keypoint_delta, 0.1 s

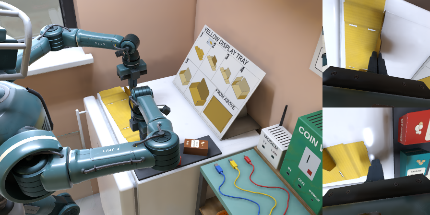R -60 870 881, 0 100 0, 45 0 -89, 0. L -112 811 1125, 0 100 0, 90 0 44, 1. Base. Camera 893, 0 63 78, 100 -1 0

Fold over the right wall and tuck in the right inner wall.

R503509503498500504502500496 L497502505498500493506500497
